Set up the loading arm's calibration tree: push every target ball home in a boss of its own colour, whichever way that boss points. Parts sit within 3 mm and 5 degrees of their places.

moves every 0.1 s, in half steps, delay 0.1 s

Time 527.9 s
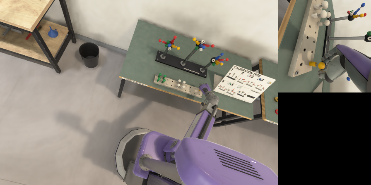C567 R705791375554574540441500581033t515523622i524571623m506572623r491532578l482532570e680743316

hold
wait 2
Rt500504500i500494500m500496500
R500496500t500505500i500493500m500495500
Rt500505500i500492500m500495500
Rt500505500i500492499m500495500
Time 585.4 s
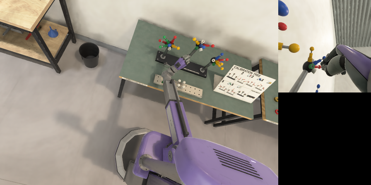C567 R647739420580490560492400494000t513545620i521550620m505550621r492529569l484530560e611762366

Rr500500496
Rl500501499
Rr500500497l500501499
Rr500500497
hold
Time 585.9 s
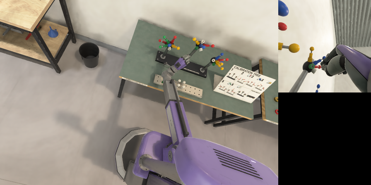C567 R647739420580490560492400494000t513545620i521550620m505550621r492528565l483531557e611762366

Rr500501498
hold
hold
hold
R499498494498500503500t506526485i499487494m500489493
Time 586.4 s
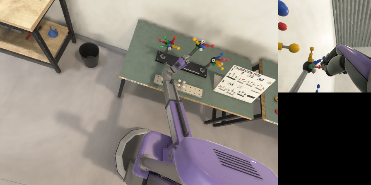C567 R647739420580490560492400494000t513545620i521550620m505550621r492529564l483531556e611762366

R496498492494500508500t504513492i501496498m501498497r499500503l500500502
R491500489491502513500t502491500i502508502m501514502r499501510l500500507
R488500485489502517500t501478502i502518503m501519502l500501513
R483500482486500522500i501514502m500515501l500501511
R480500480482500527500i501514501m500510500r500501503
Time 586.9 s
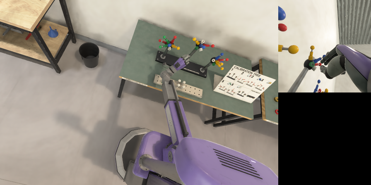C567 R645740418580502559502400501015t515534621i523562622m506565623r491530573l483531565e607758362

R481502478481502528500r500501503l500500504
R481502478481502526500r500501503l500501502
R482502481481500526500l500501502
R480502480481500528500
R480502480481500528500
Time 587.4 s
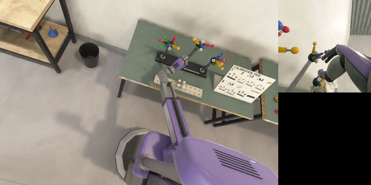C567 R639742413577531556525405518033t515524622i524572623m506571623r491531578l482532570e598746354

R480502480480500527500
R483502479480502527500
R484502480481502528500
R482502481481500528500
R482502481480500527500
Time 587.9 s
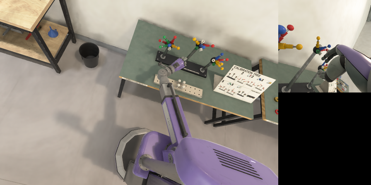C567 R634744408566558548548419533033t515524622i524572623m506571623r491531579l482533570e593734348

R484502480481502526500
R484502480482502527500
R482502481481500528500
R483502482480500527500
R483504482480500527500
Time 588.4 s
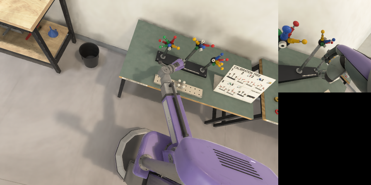C567 R628746403549579536566439545033t515524622i524572623m506571623r491531579l482533570e591722345

R484504480480502527500
R484504480481502528500
R483504482481500528500
R485504483481500528500
R486506481481500526500
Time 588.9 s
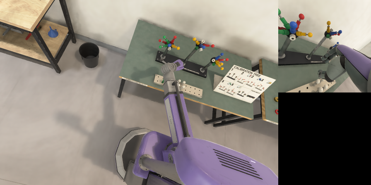C567 R622749398528594520578466553033t515524622i524572623m506571623r491531579l482533570e592711345

R485504483481502526500
R485506483481502526500
R487504484483500525500
R490502486487500520500
R495500489490500515500
